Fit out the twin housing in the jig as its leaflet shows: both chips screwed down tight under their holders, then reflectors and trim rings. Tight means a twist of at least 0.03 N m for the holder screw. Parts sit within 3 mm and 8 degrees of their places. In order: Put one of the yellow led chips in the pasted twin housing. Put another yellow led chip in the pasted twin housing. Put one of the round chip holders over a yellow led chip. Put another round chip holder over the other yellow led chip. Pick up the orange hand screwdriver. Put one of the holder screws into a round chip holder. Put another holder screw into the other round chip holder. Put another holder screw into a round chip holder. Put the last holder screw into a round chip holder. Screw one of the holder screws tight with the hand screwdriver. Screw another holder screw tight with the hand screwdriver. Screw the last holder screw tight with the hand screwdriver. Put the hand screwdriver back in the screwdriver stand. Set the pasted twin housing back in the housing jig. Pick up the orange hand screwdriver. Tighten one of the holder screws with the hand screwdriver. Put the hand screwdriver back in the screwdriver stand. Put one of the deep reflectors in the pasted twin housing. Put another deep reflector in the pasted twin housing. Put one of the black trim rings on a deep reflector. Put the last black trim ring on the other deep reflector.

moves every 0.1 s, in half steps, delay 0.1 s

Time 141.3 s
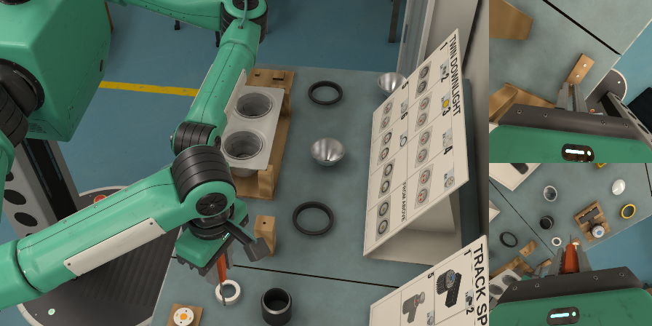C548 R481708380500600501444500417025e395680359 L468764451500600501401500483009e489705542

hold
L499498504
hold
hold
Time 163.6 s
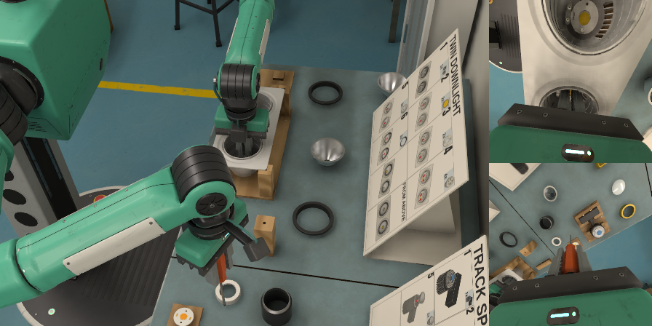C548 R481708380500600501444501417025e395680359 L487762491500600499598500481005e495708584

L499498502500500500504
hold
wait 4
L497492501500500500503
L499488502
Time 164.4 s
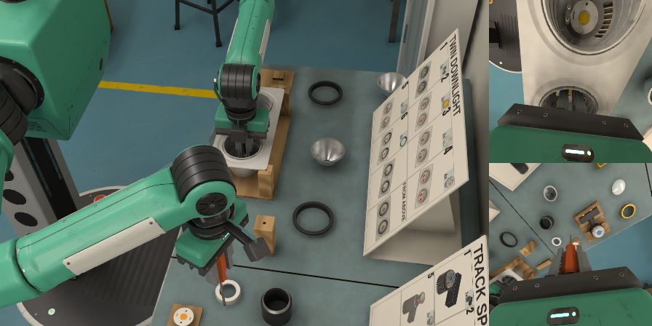C548 R481708380500600501444500417025e395680359 L487762491500600500598500481008e495708584

L499476502
L499466502
L497454501
L495448496
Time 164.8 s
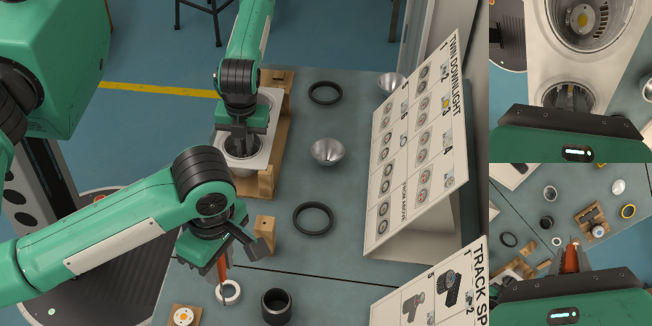C548 R481708380500600501444500417025e395680359 L487758491500600500598500481011e495706583

L492440486
L488438476
L482452465
L478466453
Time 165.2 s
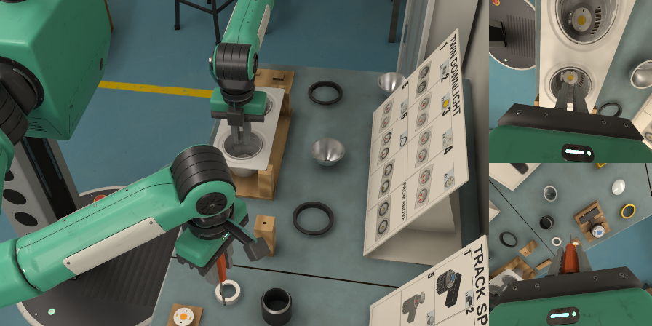C548 R481708380500600500444500417025e395680359 L486746487500600500598500481011e496700580

L473478438
L468482427
L464488422
L461494418
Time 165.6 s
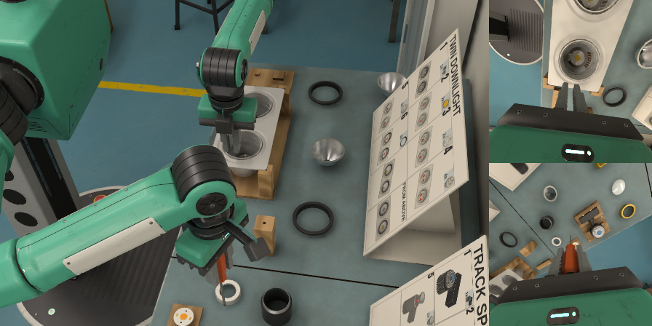C548 R481708380500600500444500417025e395680359 L481741474500600500598500481011e496696566

L462500416
L464502417
L464506417
L466512422
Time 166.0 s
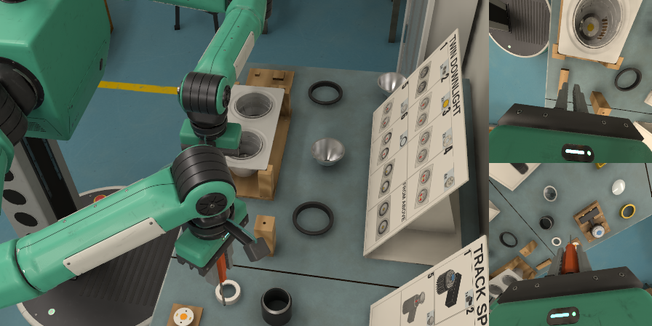C548 R481708380500600500444500417025e395680359 L473741456500600500598500481011e491695547

L472520435
L477530448
L482544463
L486556475
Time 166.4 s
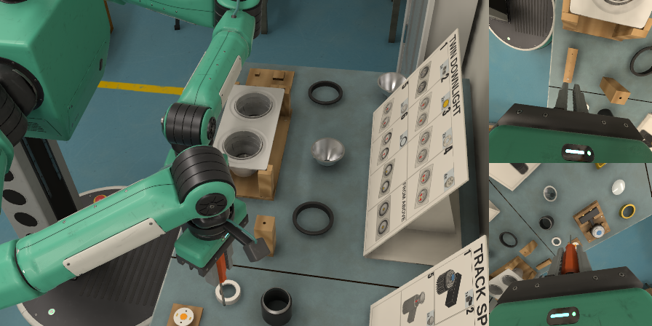C548 R481708379500600501444501417025e395680359 L467745441500600500598500481011e485696533

L494556489
L497552497
L497546501
L497538503
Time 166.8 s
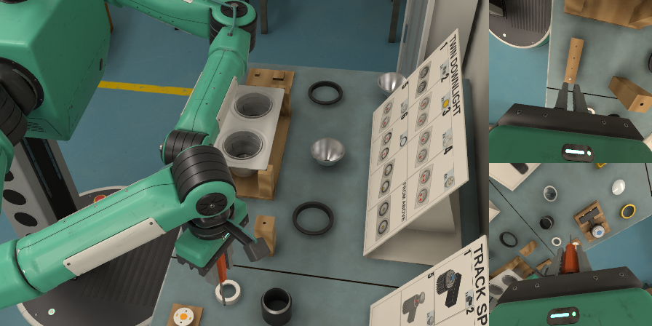C548 R481708380500600501444500417025e395680359 L466757438500600500598500481011e483702529

L499520504501500498500
hold
hold
hold
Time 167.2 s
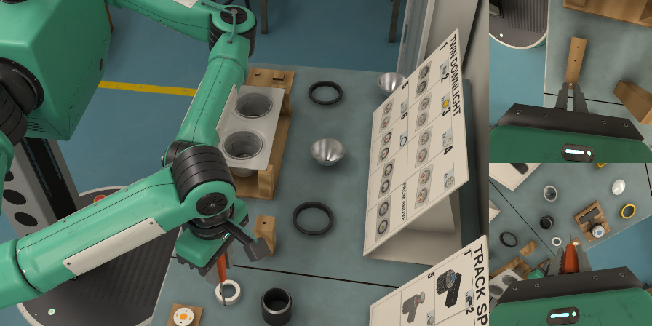C548 R481708380500600501444500417025e395680359 L466763438501600500598499481011e482705529

L499502504
L499504504
L499506504
L497506501
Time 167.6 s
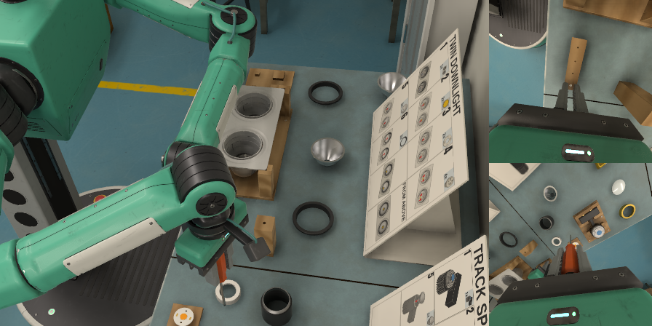C548 R481708380500600501444500417025e395680359 L466763438501600500598499481011e482705529

L497506501
L499504502
hold
hold
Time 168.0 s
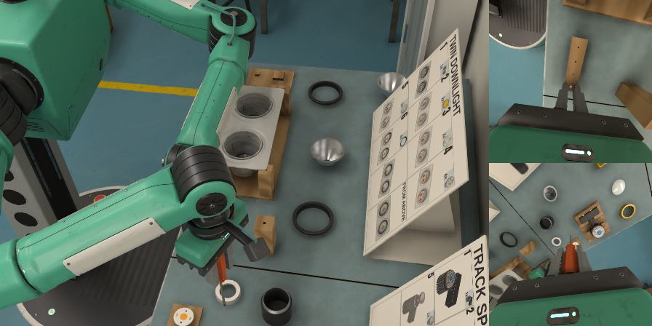C548 R481708380500600501444501417025e395680359 L466765438501600500598499481011e482706529

hold
hold
L497500503
hold
L499500502
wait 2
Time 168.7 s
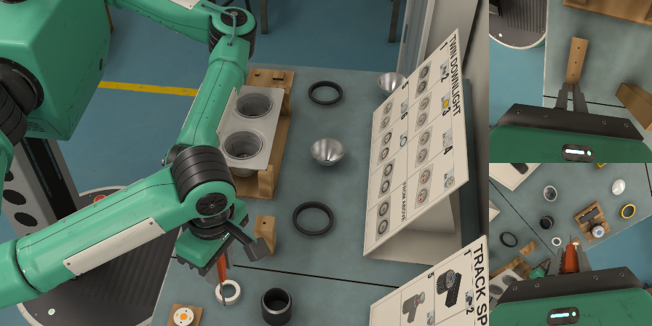C548 R481708380500600501444500417025e395680359 L466765438501600500598499481011e482706529

L497498503500500500497
hold
L499498502500500500497
hold
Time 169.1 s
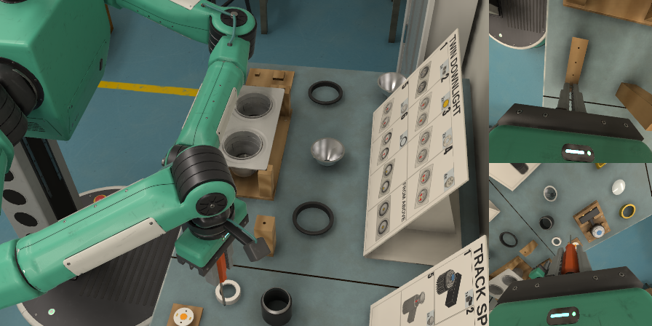C548 R481708380500600501444500417025e395680359 L465765438501600500598500481005e482706529

hold
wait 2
L499496502498500499507
hold
hold
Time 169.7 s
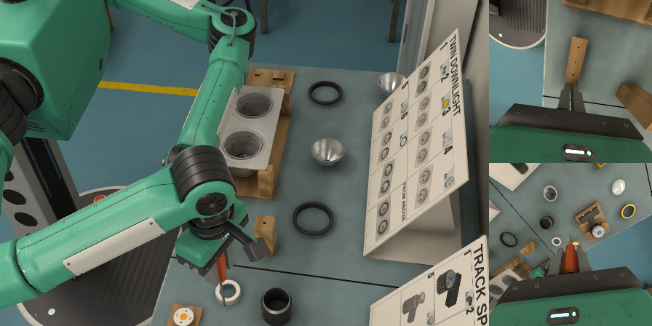C548 R481708380500600501444501417025e395680359 L466765438501600500598499481004e482706529

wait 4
L499494504
L499490504
L499486502
L497476501
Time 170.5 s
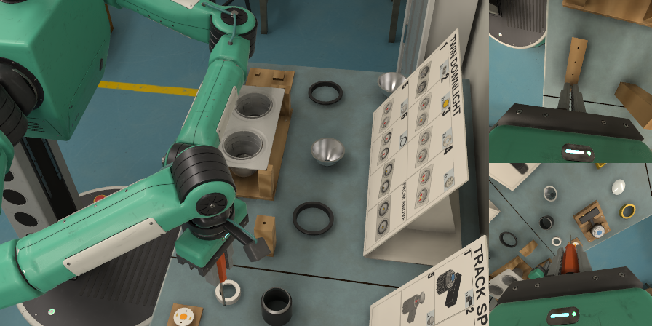C548 R481708380500600501444500417025e395680359 L466764438501600500598499481005e483706530

L497466501
L499458504
L500452504
L501446509e504482501
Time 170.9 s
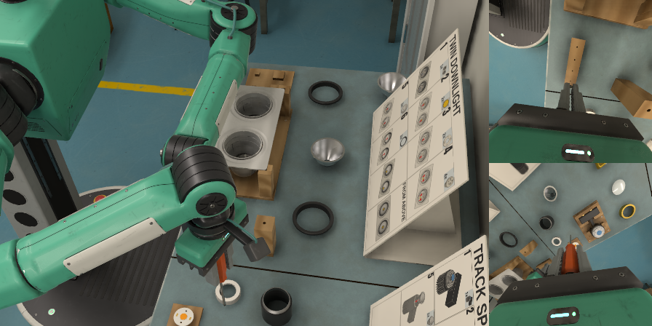C548 R481708380500600501444501417025e395680359 L466758438501600500598499481005e483702530

L503442514
L508446529
L512452541
L514468553
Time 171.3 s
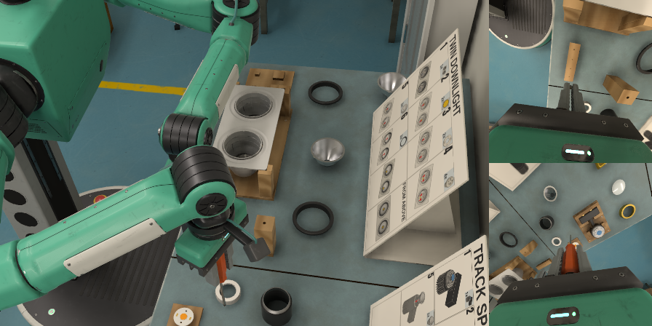C548 R481708379500600501444501417025e395680359 L467747441501600500598499481005e485698532

L518480563
L521488573
L523490580
L525492585502500501500
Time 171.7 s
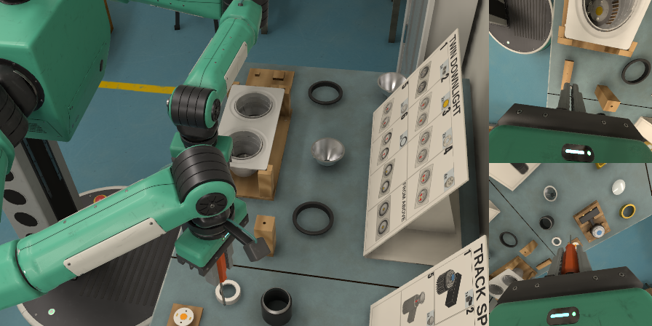C548 R481708380500600501444501417025e395680359 L471742453501600499598499481005e491696544

L529492591
L529494595
L528496594
L526498592
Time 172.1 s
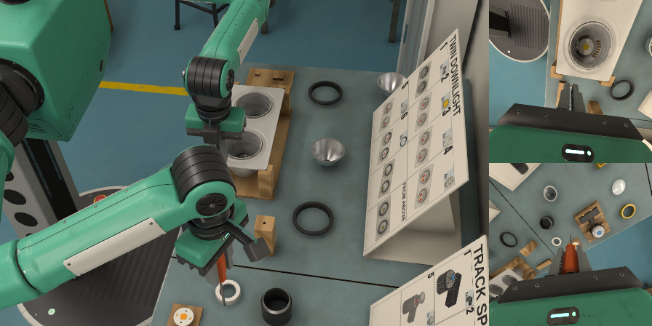C548 R481708380500600501444501417025e395680359 L477741472501600500598499481005e495695563

L526498592
L526500592
L528504593
L529506591
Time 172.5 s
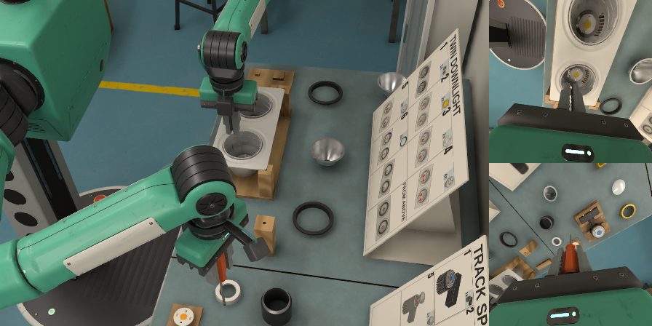C548 R481708380500600501444501417025e395680359 L483741491501600500598499481005e497696583

L527506586
L524508576
L521510568
L519514561
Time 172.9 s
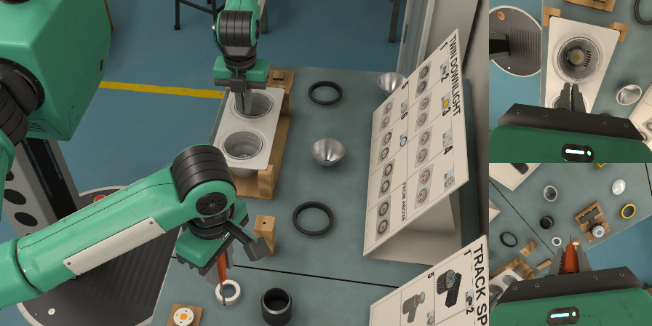C548 R481707380500600501444501417025e395680359 L488742509501600500598499481005e494698601

L514520553
L512536541
L507550531
L503552519
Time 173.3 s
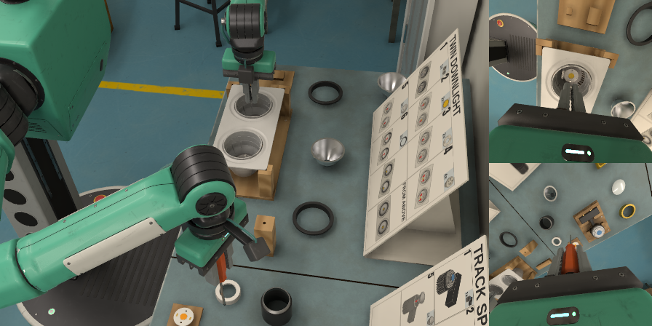C548 R481707380500600501444501417025e395680359 L492747520501600500598499481005e490700613

L500546506
L499540502
L497534501
L499520502
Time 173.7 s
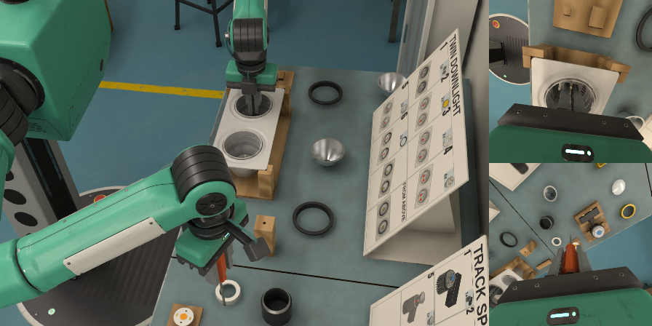C548 R481708380500600501444501417025e395680359 L493758522500600501598500481005e489706615

hold
hold
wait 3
L499500502
L499502502
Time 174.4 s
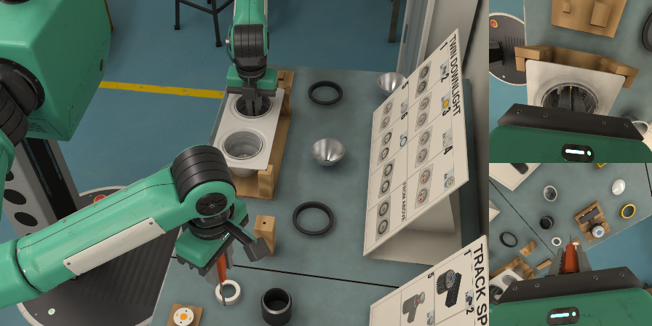C548 R481708380500600501444501417025e395680359 L493761522501600500598499481005e489707615

hold
L499502504
hold
L497502501
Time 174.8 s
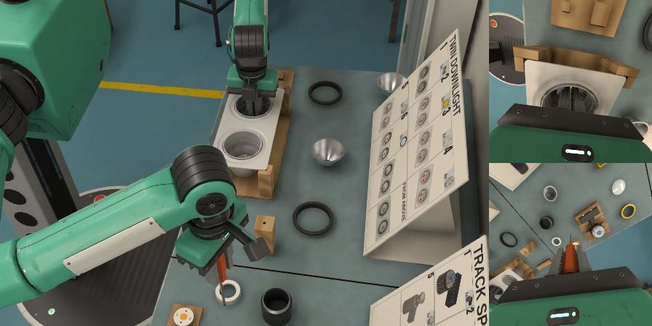C548 R481708380500600501444501417025e395680359 L493761522501600500598500481005e489707615

hold
L499500502
L499500502
hold
L499502502
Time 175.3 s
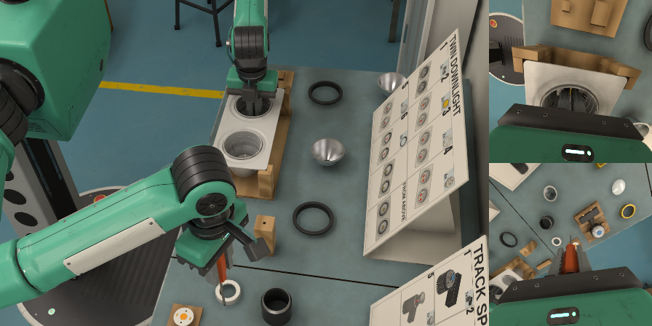C548 R481708380500600501444501417025e395680359 L493762522501600500598500481005e489708615

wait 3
L497498501500500500514
L497498501500500500505
hold
hold
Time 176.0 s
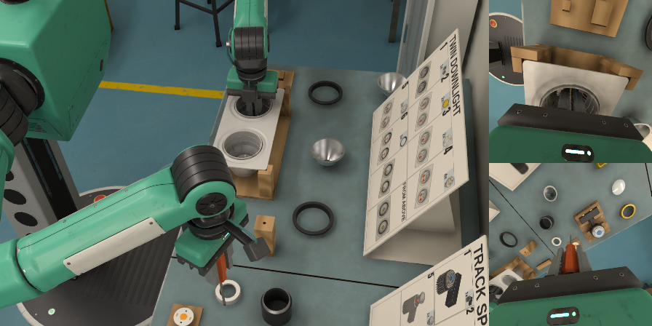C548 R481708380500600501444500417025e395680359 L493762522500600500598500481005e489708615

hold
hold
L499498504
hold
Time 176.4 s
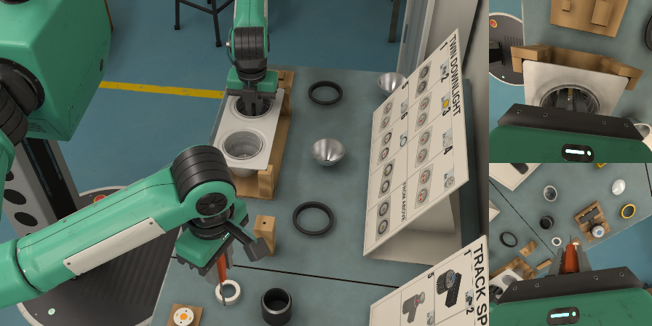C548 R481708380500600501444500417025e395680359 L493762522500600500598500481009e489708615

L499496502
hold
L499498502
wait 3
L499494502
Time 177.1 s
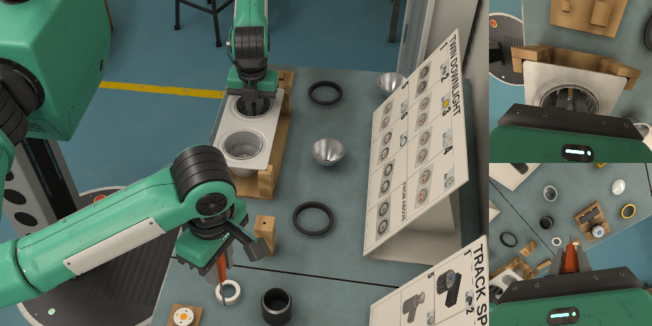C548 R481708380500600501444500417025e395680359 L493762522500600500598500481009e489708615

L499490502
L497476503
R498496506 L497464503
R499498519 L499450502
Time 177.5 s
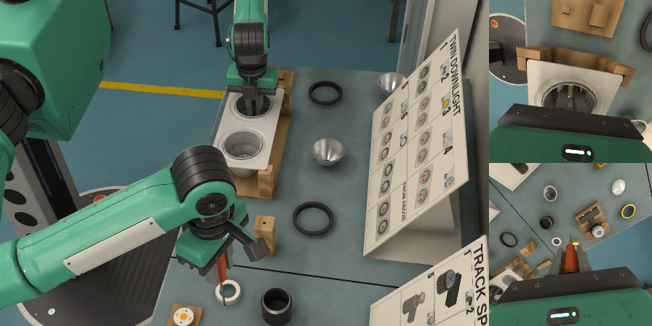C548 R481708380500600501444500417025e395680359 L493759522501600500598500481009e489707615

R500498534 L506440502
R500498545 L514438508
R500498554 L528442511
R501498563 L550450515
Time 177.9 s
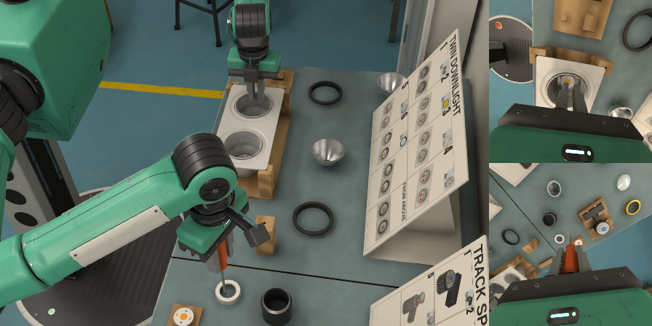C548 R481708386500600500444500417025e396680359 L495747523501600500598499481009e489701615

R502498567 L570460519
R501500574 L581478523500502500500
R501502580 L585492525500506500500
R501502584e538488513 L589500526500506500500
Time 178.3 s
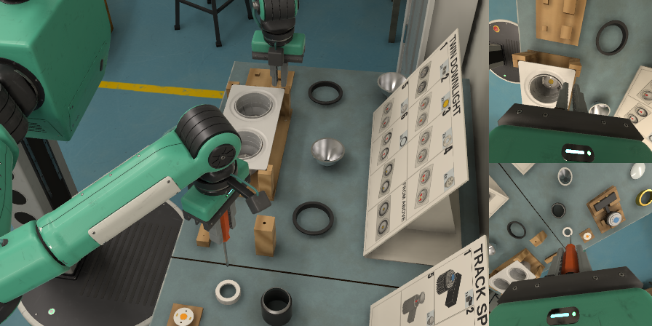C548 R482708401500600500444500417025e401680361 L510740527500600500598500480009e489697616

R501502586 L590500527500506500500
R502502589 L593502530498508499500
R503506591 L595504531499508497500
R504506594e556486526 L598506530501508498500
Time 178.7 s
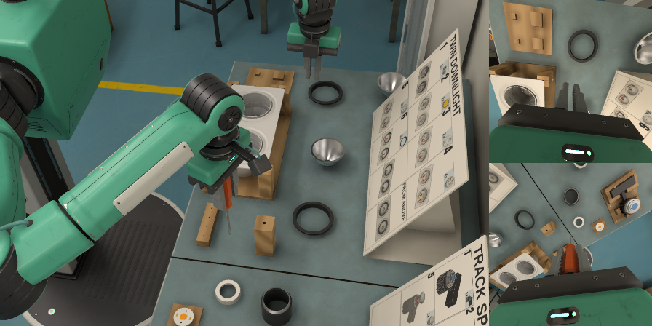C548 R483709419500600500444500417025e410677364 L530741532499600500597501475009e489696616

R503506596 L595506526501506498500
R501504597 L592506523500506500500
R500504599 L591506525499508497500
R503504602e568486546 L589510524499508497500
